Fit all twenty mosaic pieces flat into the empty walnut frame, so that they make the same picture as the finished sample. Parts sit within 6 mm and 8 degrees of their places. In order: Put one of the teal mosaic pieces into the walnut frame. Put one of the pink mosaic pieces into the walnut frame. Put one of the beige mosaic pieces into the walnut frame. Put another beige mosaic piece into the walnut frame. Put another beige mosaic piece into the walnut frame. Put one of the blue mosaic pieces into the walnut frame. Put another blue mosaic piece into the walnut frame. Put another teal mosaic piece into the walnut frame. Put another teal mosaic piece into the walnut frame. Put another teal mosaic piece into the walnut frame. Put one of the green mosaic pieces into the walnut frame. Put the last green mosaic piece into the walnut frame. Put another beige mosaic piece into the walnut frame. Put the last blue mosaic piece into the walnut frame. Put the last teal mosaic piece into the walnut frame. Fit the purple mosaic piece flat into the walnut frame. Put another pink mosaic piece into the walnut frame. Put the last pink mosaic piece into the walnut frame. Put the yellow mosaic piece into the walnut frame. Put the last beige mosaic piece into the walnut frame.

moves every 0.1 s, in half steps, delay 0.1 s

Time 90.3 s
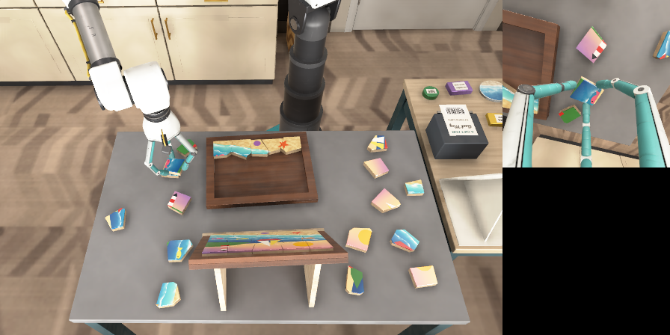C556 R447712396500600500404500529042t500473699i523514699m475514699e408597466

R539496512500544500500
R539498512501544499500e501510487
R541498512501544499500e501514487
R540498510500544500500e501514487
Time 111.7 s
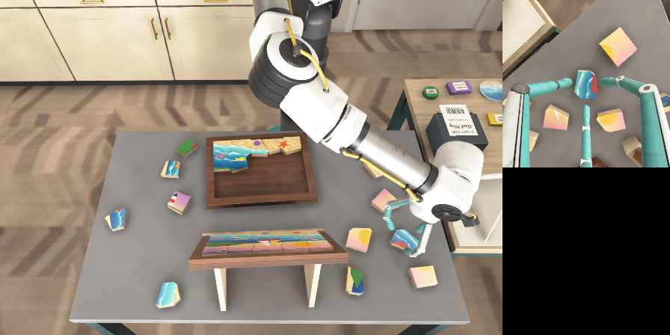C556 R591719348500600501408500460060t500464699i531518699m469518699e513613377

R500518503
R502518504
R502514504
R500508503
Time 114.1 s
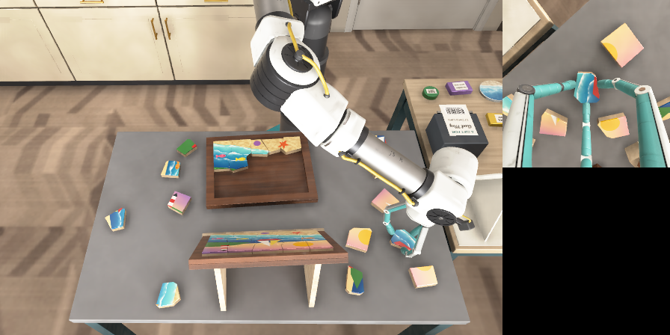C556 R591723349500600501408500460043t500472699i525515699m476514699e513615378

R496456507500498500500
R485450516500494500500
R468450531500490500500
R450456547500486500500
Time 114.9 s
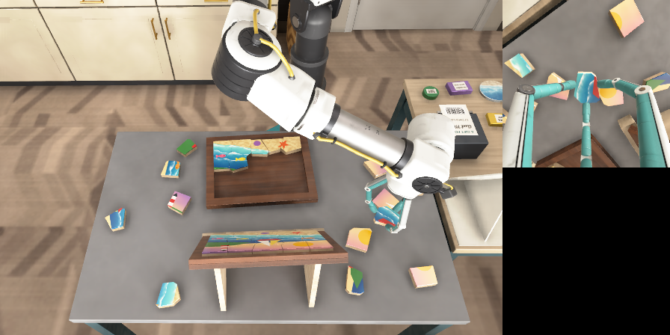C556 R573712363500600500416500446043t500472699i525515699m476514699e493606377

R416496580500476500500
R412498579501476501500
R409498573501476501500
R404498569501476501500
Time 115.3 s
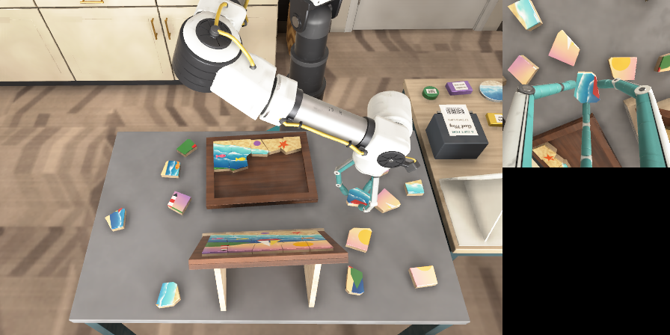C556 R559712375500600500424500435043t500472699i525515699m476514699e477604380

R401496566501476501500
R400496562501476501500
R398496561501476501500e401490549
R397498559501476501500
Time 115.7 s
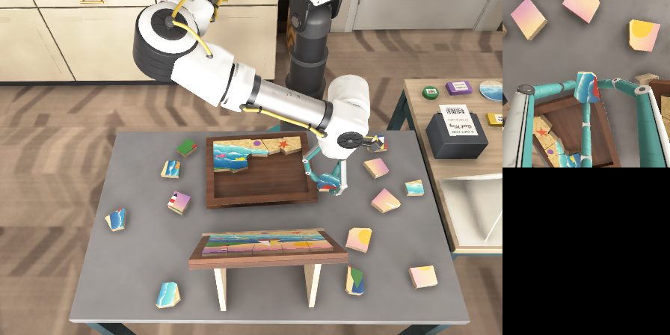C556 R539711386500600500436500424043t500472699i525515699m476514699e460603387

R398498558501476501500
R398498555501476501500
R397498554501476501500
R398498555501478501500
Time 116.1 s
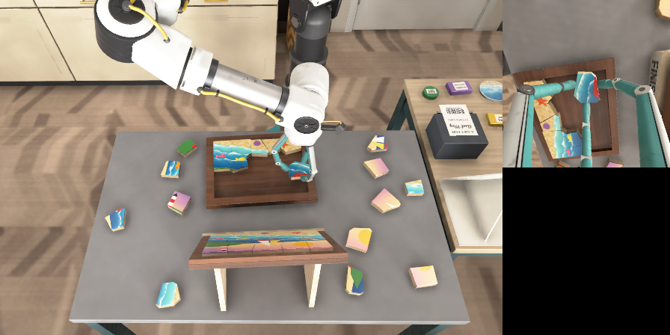C556 R523711394500600500446500416043t500472699i525515699m476514699e442602399

R400500557500478500500
R409506552499478501500
R422518545499482501500
R443522534501486501500
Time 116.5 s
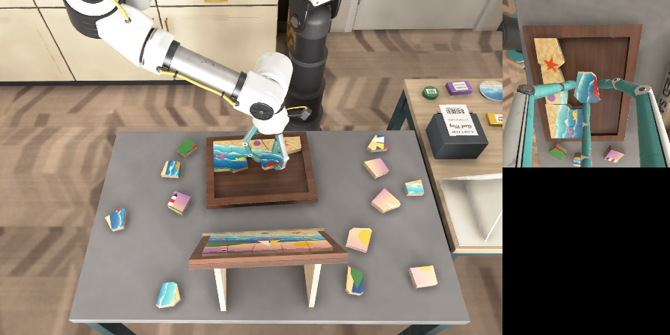C556 R506713403500600500457500410043t500472699i525515699m476514699e427602415

R462522522501490501500i494495499m506497498
R478514515
hold
hold
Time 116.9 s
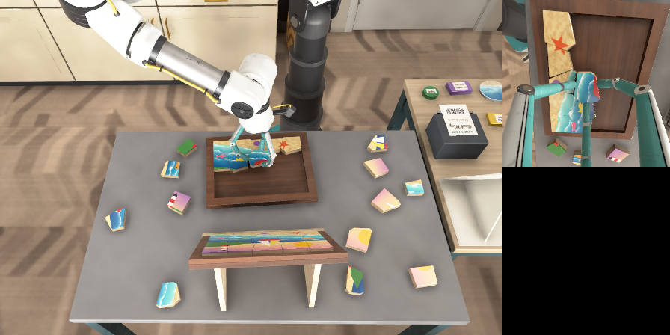C556 R501716406500600501461500408043t500472699i525514700m477514699e423602420

hold
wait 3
Ri493495498m504496499
hold
hold
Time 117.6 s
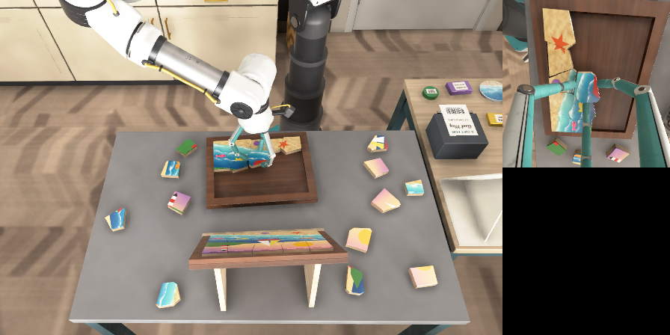C556 R501716406500600501461500408043t500472699i525514699m476513699e423602420

R503502503
R502506504
R502510504500502500500
R500512506
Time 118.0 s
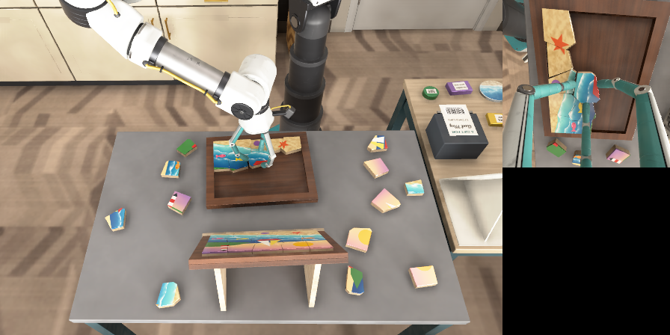C556 R501717406500600501461500408043t500472699i525514699m476513699e424602419

R496508510
R493504516
hold
hold
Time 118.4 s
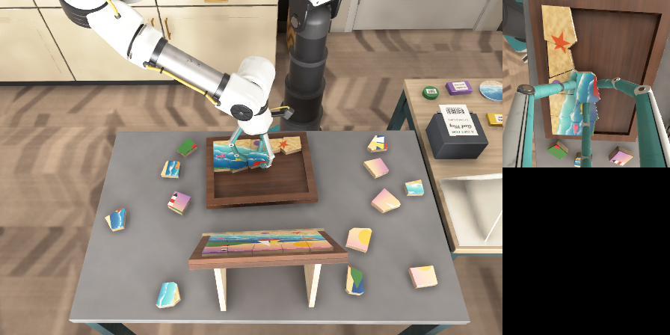C556 R500719407500600501461500408043t500472699i525514699m476514699e424602420

hold
Rt500504499i495496498m503497499
Rt500501500i498499500m501499500
Rt500499500i501500500m499500500
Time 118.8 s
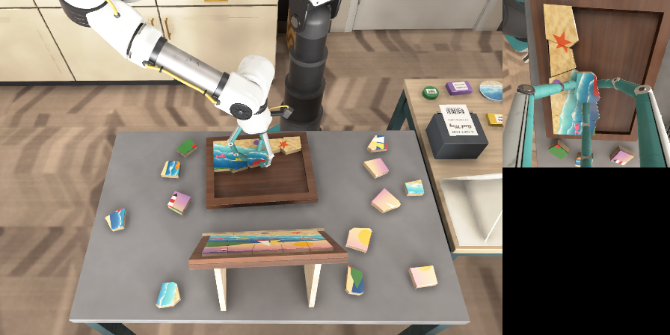C556 R500719407500600501461500408044t500472699i526515700m476514699e423602420

Rt500498500i501501500m499501500
Rt500498500i501501500m498501500
Rt500497500i502501500m497501500
hold
